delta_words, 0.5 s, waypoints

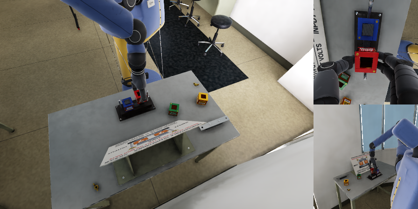R -75 663 487, -1 100 0, -40 0 92, 46, tips 0 -34 176, 15 35 178, -15 35 178. Base. Camera 783, 2 84 54, 100 -3 0

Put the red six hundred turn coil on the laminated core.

R down 12 near 1 tipaway 0 close 15t500531488i500474493m500473492 B500500500
